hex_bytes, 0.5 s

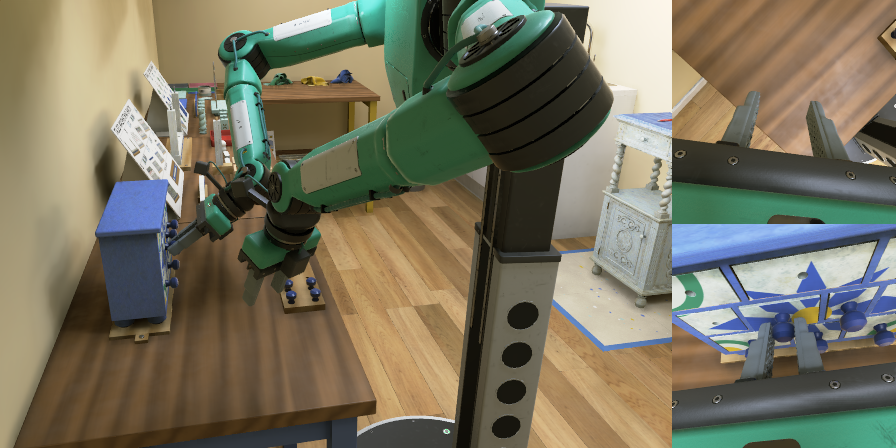R -319 497 1068, -79 58 -19, -24 0 97, 20. L -106 440 789, -31 90 29, 68 0 73, 46. Base. Camera 625, 0 39 92, 100 -1 0

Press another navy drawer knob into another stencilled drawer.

80A80781F8147F67EEAB9800800800800800800948800800800
